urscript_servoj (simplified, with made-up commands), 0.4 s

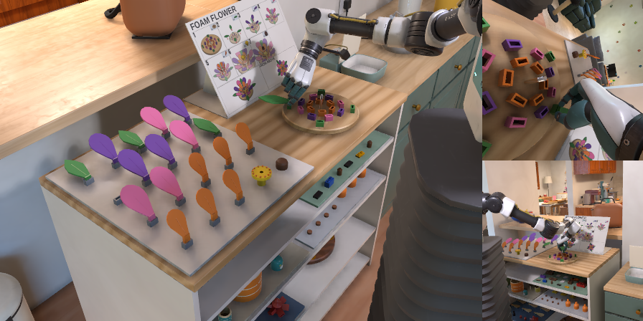R joints 12 55 70 96 -81 -119, 421 -505 47, 43 0 -90, -2 100 -1, 4, tips 15 33 124, 16 59 125, 6 45 63, -10 42 56, -22 42 51. Torso joints 397. Base. Camera 338 793 774, 15 -79 -59, -99 -17 -2
servoj([0.2179, 0.9679, 1.2252, 1.6800, -1.4211, -2.0824])
rq_move(245)
set_thumb([0.015, 0.033, 0.124])
set_index([0.016, 0.059, 0.125])
set_middle([0.006, 0.045, 0.063])
set_ring([-0.010, 0.042, 0.056])
set_little([-0.022, 0.042, 0.051])
set_torso([0.397])
set_base([0.000, 0.000, 0.0000])

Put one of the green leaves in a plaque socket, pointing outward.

servoj([0.2183, 0.9654, 1.2228, 1.6771, -1.4210, -2.0840])
rq_move(223)
set_thumb([0.015, 0.026, 0.124])
set_index([0.015, 0.066, 0.126])
set_middle([0.006, 0.045, 0.064])
set_ring([-0.010, 0.042, 0.057])
set_little([-0.021, 0.041, 0.051])
set_base([0.000, 0.000, -0.0003])
